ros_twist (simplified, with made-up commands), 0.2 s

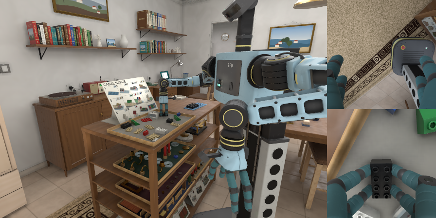R 289 -514 25, 0 0 -100, 18 98 0, 21, tips 19 -19 130, 19 19 130, -19 19 130, -19 -19 130. L 284 342 59, 0 0 -100, 0 -100 0, 112, tips 19 66 131, 19 -66 131, -19 -66 131, -19 66 131. Base. Camera 544 734 421, -19 -94 -27, -98 20 -2

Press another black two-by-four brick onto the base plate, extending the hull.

right_twist: {linear: {x: -0.001, y: -0.001, z: 0.057}, angular: {x: 0.00, y: 0.00, z: 0.02}}
right_gripper: {position: 0.006}
right_thumb: {thumb_x: 0.000, thumb_y: 0.000, thumb_z: 0.000}
right_index: {index_x: 0.000, index_y: 0.000, index_z: 0.000}
right_middle: {middle_x: 0.000, middle_y: 0.000, middle_z: 0.000}
right_ring: {ring_x: 0.000, ring_y: 0.000, ring_z: 0.000}
left_twist: {linear: {x: 0.001, y: -0.002, z: 0.000}, angular: {x: 0.00, y: 0.00, z: 0.00}}
left_gripper: {position: 0.112}
left_thumb: {thumb_x: 0.000, thumb_y: 0.000, thumb_z: 0.000}
left_index: {index_x: 0.000, index_y: 0.000, index_z: 0.000}
left_middle: {middle_x: 0.000, middle_y: 0.000, middle_z: 0.000}
left_ring: {ring_x: 0.000, ring_y: 0.000, ring_z: 0.000}
cmd_vel: {linear: {x: 0.000, y: 0.000}, angular: {z: 0.00}}
